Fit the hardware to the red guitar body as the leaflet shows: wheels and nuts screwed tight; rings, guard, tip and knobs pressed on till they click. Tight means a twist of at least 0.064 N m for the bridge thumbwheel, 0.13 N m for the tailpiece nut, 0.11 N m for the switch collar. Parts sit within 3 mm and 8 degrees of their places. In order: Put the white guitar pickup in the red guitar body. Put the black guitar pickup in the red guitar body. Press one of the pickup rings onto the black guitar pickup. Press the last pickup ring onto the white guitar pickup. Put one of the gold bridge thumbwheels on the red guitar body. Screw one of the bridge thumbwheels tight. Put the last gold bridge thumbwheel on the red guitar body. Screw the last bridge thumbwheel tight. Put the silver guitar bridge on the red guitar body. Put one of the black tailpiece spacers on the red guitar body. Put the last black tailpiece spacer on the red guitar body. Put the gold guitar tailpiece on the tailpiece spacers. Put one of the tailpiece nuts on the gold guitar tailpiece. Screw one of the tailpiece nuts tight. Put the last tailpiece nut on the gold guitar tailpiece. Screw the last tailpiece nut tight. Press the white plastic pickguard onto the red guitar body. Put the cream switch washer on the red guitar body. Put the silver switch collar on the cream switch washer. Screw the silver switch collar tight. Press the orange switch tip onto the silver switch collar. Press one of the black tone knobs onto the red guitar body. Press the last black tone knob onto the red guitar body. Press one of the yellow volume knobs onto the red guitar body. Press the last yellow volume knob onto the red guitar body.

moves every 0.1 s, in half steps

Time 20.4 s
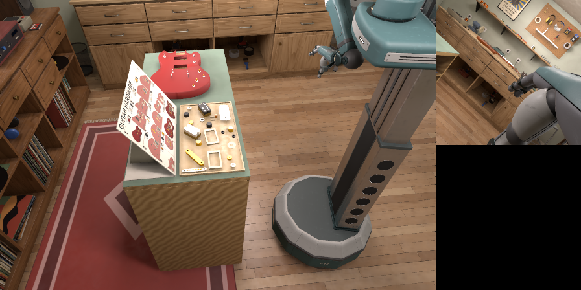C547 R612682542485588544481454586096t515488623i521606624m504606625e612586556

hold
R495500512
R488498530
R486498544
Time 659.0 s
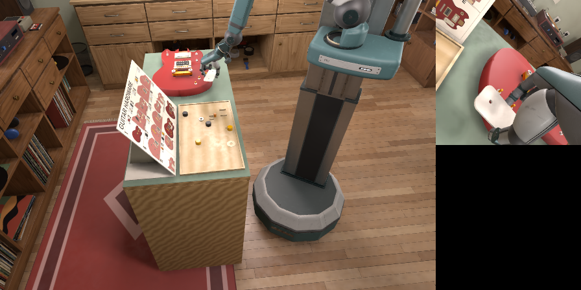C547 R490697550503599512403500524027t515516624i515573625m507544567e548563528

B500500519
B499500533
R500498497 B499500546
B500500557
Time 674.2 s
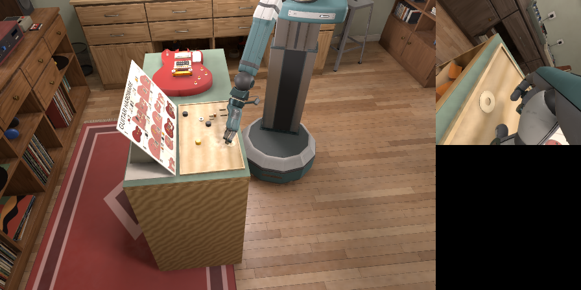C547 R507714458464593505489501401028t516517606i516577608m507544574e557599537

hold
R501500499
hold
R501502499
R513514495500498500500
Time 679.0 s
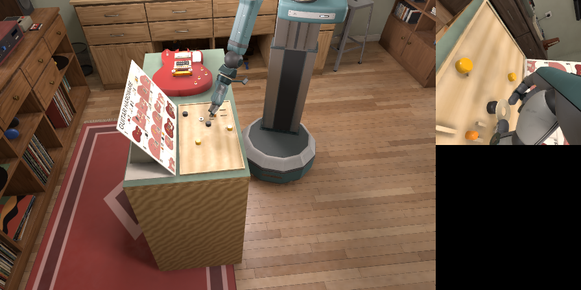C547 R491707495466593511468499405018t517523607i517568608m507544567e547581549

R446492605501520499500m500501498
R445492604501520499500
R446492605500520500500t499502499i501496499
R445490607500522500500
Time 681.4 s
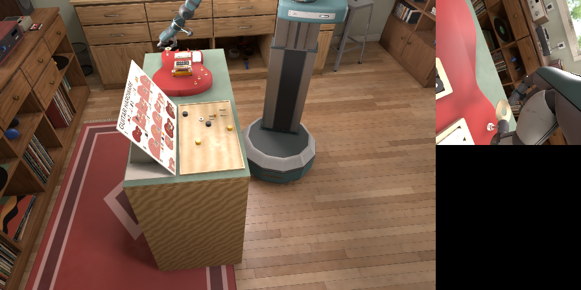C547 R430698623488594533407501464018t516523607i517568608m507545565e521581614

R470526565500510500500
R483530536500506503500
R494522516
Rt500501498i501497499
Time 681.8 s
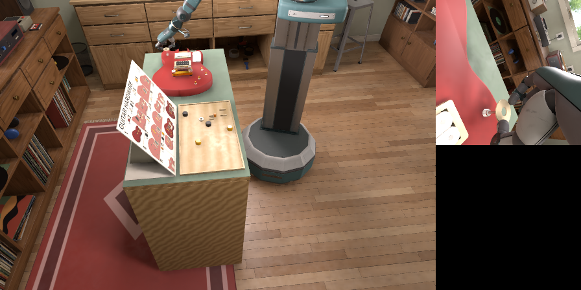C547 R426703630489594533405500468018t516523607i517568608m507545565e520589618

Ri500497499m500500501
Rm500499502
Rm500499503
hold
hold
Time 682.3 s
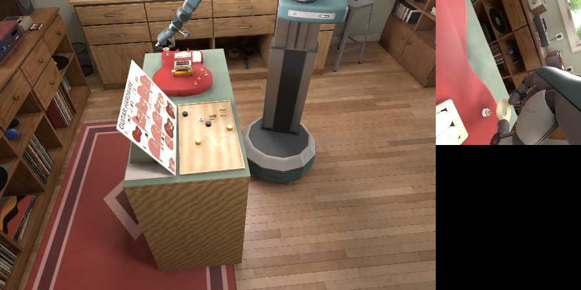C547 R426703630488593533405500468017t516523606i517568608m507544567e520589618

R504506498
R506512497501498501500
R506516497
R501514499
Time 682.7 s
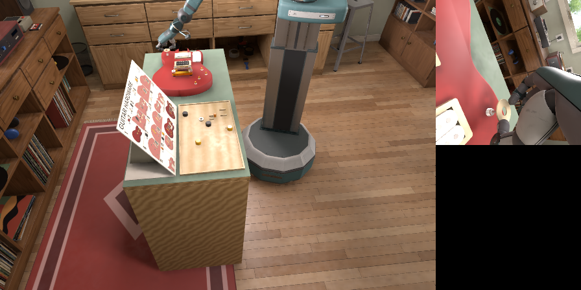C547 R427705630487593534406499467017t516523606i517568608m507544568e519590618

R500510500
hold
hold
hold
R500512500
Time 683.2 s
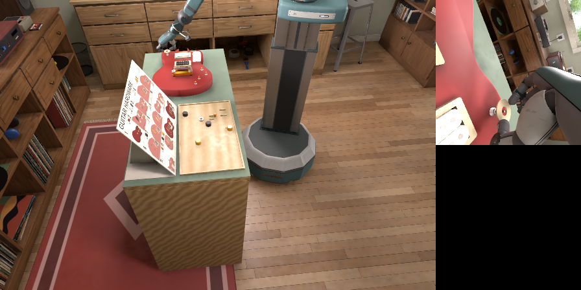C547 R427706630487593534406499467017t516523606i517568608m507544568e519591618

R500524500
R500530500
R501526499
R500514500
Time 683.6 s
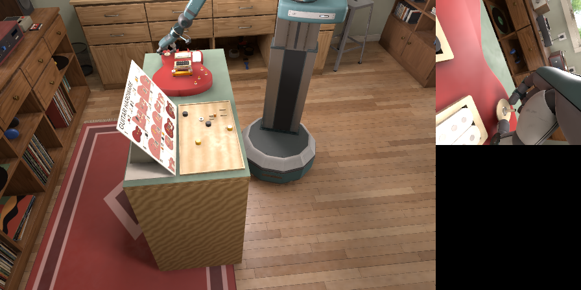C547 R427711630488593534406499467017t516523606i517568608m507544568e519596618

hold
hold
hold
Rt500501500i501498499
Rt500501500i500499500
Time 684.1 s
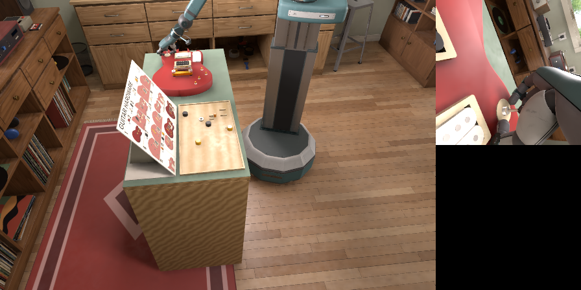C547 R427712630487593534406499467017t517523606i517568608m507544568e518597618

Rt500498500i500502500
Rt499495501i499505500
Rt498493501i499508500m500500502
Rt500496500
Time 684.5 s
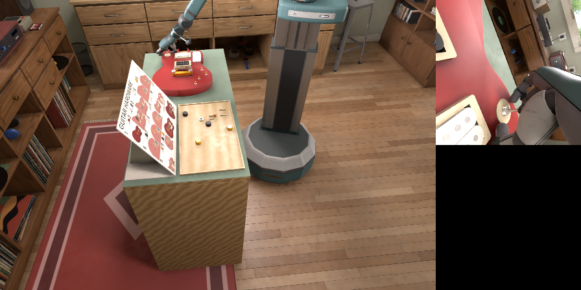C547 R427712630487593534406499467026t515518607i516574608m507543568e518597618

Rm500501505
Rm500501505
hold
Rm499500505
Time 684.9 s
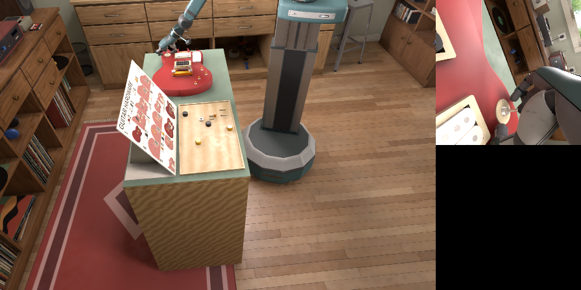C547 R427712630487593534406499467028t516517607i516576608m507544573e518596618

Rm499500505
hold
Rm500500502
Rm500499498
hold
R500488500t500505500i500495500m500500497
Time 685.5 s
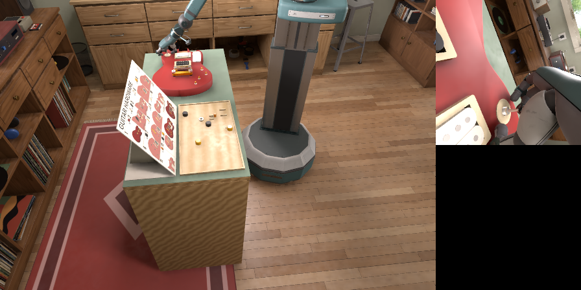C547 R427712630487593534406499467027t516517607i516576608m506544576e518597618

R500466500
R507450487500498500500i501495500
R515448463499496499500t500502500i500497500
R526460434496494499500i500498500
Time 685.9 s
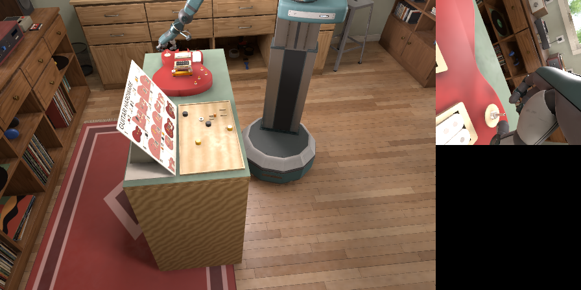C547 R428705628487593534406499466020t516522607i517571608m506544574e520588616

R533476414496492499500t500498500
R539490402497488497500t500500499i500497499m501500499
R540496398496488496500t500502500i500499500m501500500
R540500395496488496500t500503499i500497499m500500499
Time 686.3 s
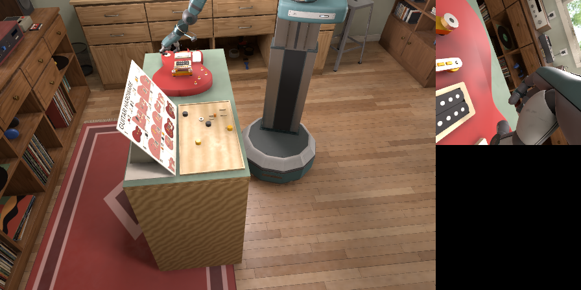C547 R436700607486594530409499459019t516523606i517568607m506544574e522580607

R540500395494488497500t501502500i500501500m500500501
R540500395494488497500
R540500395494486497500
R540502395496486496500
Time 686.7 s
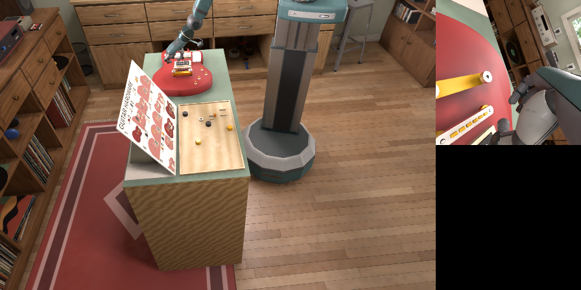C547 R443700589485595526412499452017t517525606i517569607m506544574e524576597

R541502394496486496500
R540500395496486496500
R540500395497486497500
R541502394496486499500
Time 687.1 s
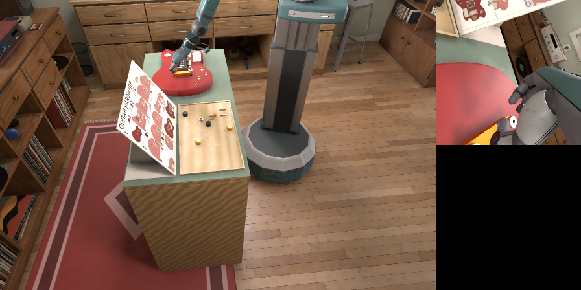C547 R451701567485596522417500443017t517525606i517569607m506544575e527575587

R541502394496486496500
R541502394496486496500
R541500394497486497500
R541500394497486497500
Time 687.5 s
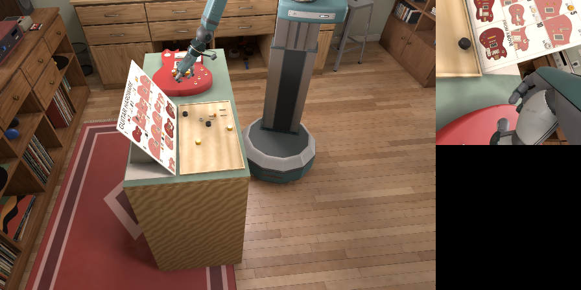C547 R460701543485597517425500434017t517525606i517569607m506544575e530575576

R541500394497486497500
R541502394496486496500
R543502395496486496500
R541504394497486497500
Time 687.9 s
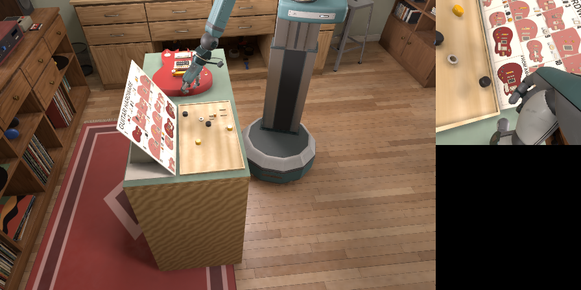C547 R468701522486598513432500427017t517525606i517569607m506544575e535577566

R541512396497488497500
R539528405497488497500
R533544417497490497500
R526554440497494497500
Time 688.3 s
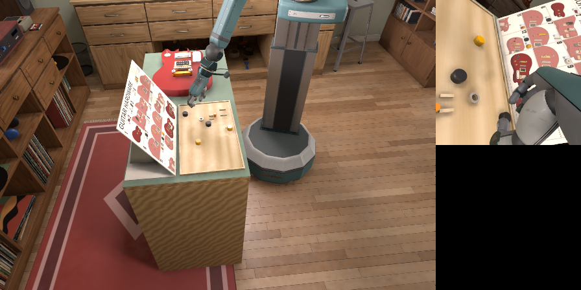C547 R475705505487599511438500422017t517525606i517569607m506544575e539585556

R514548467
R505532488
R503514497
hold
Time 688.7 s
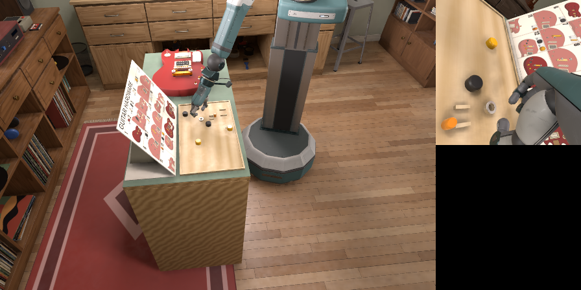C547 R477714499488599510439500421017t517525606i517569607m506544575e539592554

R501500499
hold
R503508494500498500500
R506522484500496500500
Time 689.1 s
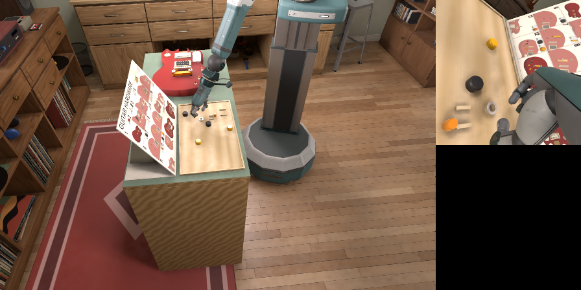C547 R477715498487599509439500421017t517525606i517569607m506544575e539592554

R509534481500496500500
R505538488
R501528499
R500512500
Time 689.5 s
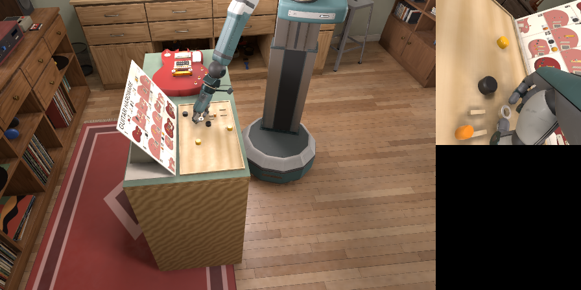C547 R478721496487599510441500420017t517525606i517569607m506544575e539599552

R500502500
hold
hold
Rt500504500i500495500
hold
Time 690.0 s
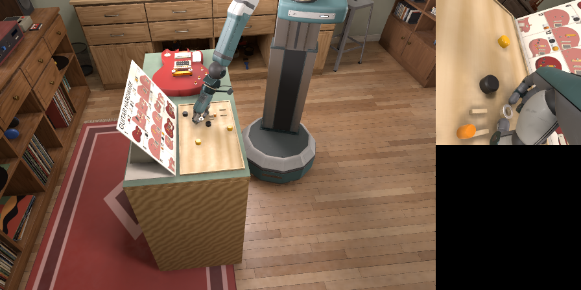C547 R478722496487599509441500420016t517525606i517568608m506544575e539599552

Rt500504500
Ri500495500
Rt500502500
Rt500498500i501495500
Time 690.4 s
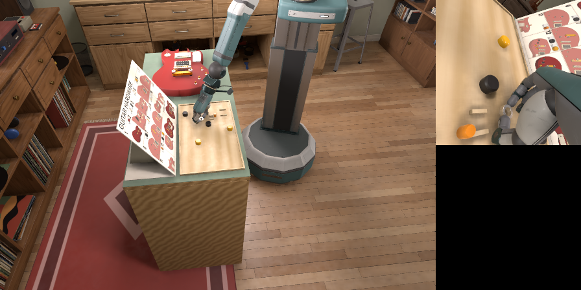C547 R478722496487599509441500420009t517529606i518563608m506544575e539599552

Rt500499499i500499499m500500499
Rt500502499i500498499m500500497
hold
Rt500504499i500497499m500500497
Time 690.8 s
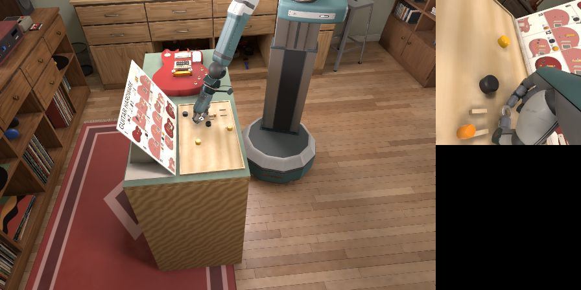C547 R478722496487599509441500420008t517530606i518561608m507544572e539599552

Rt501503499m500500497
Rt501503499i501496499m500500497
Rm500500497
Rm500500497
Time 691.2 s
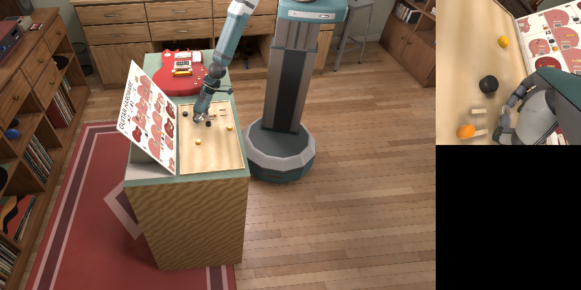C547 R478721496487599509441500420007t518531606i518562608m507544569e539599552

hold
Rt500502499m500500497
R500498500
R500496500
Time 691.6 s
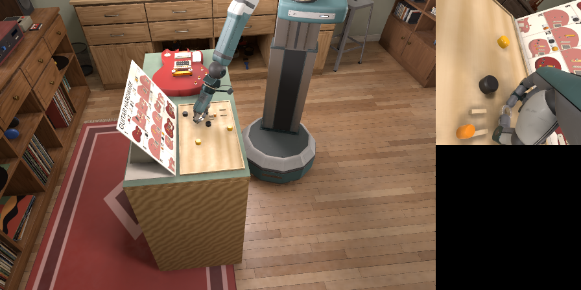C547 R478721496487599509441500420007t518531607i518562608m507544565e539599552

R500494500
R500490500
R500488500
R500490500t500501499i500497499m500500501
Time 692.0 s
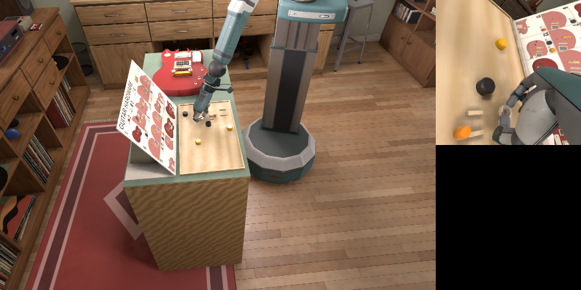C547 R478719496487599509441500420007t518531607i518562608m507544565e540597552

Rm500500502
hold
Rm500500502
hold
R499486501
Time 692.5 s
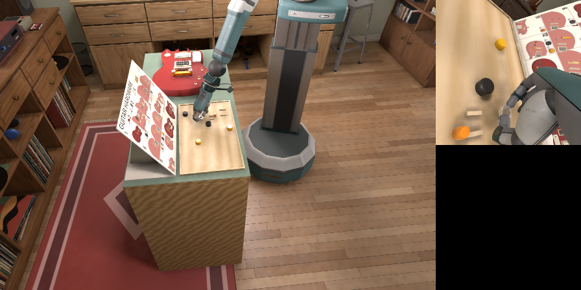C547 R478719496487599509441500420007t518531607i518562608m507544567e540597552

R499462504
R492438520500504500500
R485426543500508500500
R473430568500512500500
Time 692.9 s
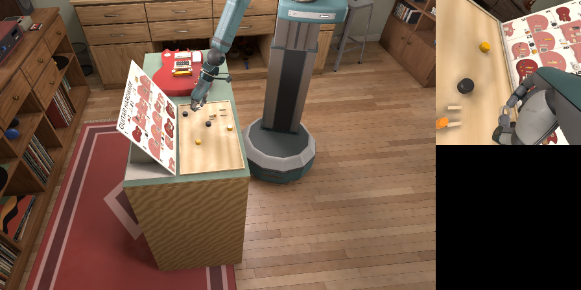C547 R476706501487599509438499422007t518531607i518562608m507544568e540586555

R465450588501516499500
R460472602501518499500
R458488608501520499500i501496498
R455496611500520500500m500500499
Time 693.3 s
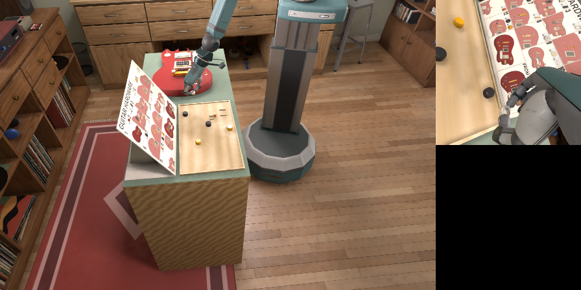C547 R468701522489599511428500431007t518531607i518562608m507544568e536577565

R456500612500520500500
R456500612500520500500i500497499
R455498611500520500500m500500501
R456500612501520499500
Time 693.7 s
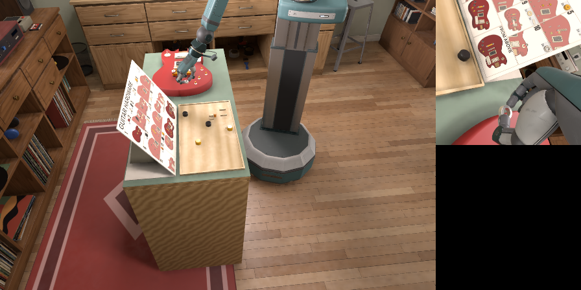C547 R460701544491599513419500442007t518530607i518562608m507544567e531575575

R456500612501522499500
R456500612500522500500
R456498612501522501500
R458500611501520501500
